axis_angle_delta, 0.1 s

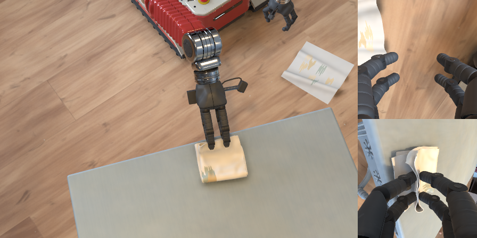R 916 -545 839, 69 -33 -65, 59 -28 76, 0, tips 19 -5 148, 18 11 148, -18 9 148, -18 -7 148. L 429 130 172, 0 0 -100, -95 -31 0, 57, tips 18 36 147, 18 -37 147, -18 -37 146, -18 37 146. Camera 1357 -884 2164, -37 20 -91, 58 81 -6

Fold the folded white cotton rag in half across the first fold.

right position: -0.3 -0.2 -0.3; rotation: 0.37 0.93 -0.02 1.7; thumb: 0.0 1.5 -0.7; index: 0.0 -1.9 -0.9; middle: 0.0 -1.7 -0.8; ring: 0.0 1.7 -0.9
left gripper: 5.7; thumb: 0.0 0.1 -0.1; index: 0.0 0.0 0.0; middle: 0.0 0.1 0.0; ring: 0.0 -0.1 0.0
